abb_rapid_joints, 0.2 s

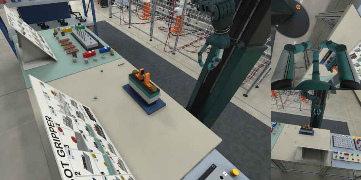R joints -82 -41 139 24 -104 58, 76 105 158, 20 24 -95, 87 41 29, 32, tips 0 -25 153, 21 12 152, -21 12 153. Torso joints 844. Base. Camera 527 657 551, -13 -72 -68, -99 15 4
MoveAbsJ [-82.3,-41.2,138.6,23.7,-103.7,57.6], vmax, fine, tool0;
g_MoveTo 32.1;
Set_thumb [0.0,-24.5,152.7];
Set_index [21.1,12.2,152.3];
Set_middle [-20.9,12.1,152.5];
Set_torso [844.0];
Set_base [0.0,0.0,0.0];

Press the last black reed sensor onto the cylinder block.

MoveAbsJ [-82.1,-41.5,138.7,23.7,-103.6,57.4], vmax, fine, tool0;
Set_index [21.4,11.9,152.3];
Set_middle [-20.5,12.4,152.6];
Set_base [-0.2,0.0,0.0];
